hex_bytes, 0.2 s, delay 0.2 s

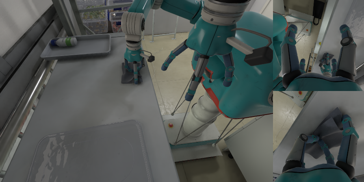R -16 400 461, -1 100 0, -100 -1 -10, 0, tips 0 -7 119, 75 0 122, 0 6 119, -82 0 119. L 136 212 230, 0 100 1, -40 1 -92, 126, tips 0 73 123, 73 0 123, 0 -73 123, -73 0 123. Camera 1328, -1 77 64, 100 2 0

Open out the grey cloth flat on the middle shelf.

8018087B0800800800FEF80080C7F88008008008007F4800800800800800800800800800800000800800800800800800800800800800800800
